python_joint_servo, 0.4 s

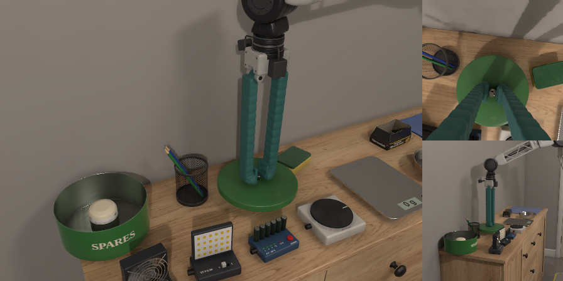R joints -28 20 96 0 64 28, 737 358 72, 0 0 -100, 0 -100 0, 20. Torso joints 191. Camera 100 802 630, 76 -38 -52, -45 -90 0
arm.servo_j([-0.486, 0.341, 1.679, 0.000, 1.119, 0.486])
arm.gripper.move(0.020)
torso.move(0.191)

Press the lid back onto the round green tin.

arm.servo_j([-0.520, 0.299, 1.557, 0.000, 1.284, 0.520])
arm.gripper.move(0.012)
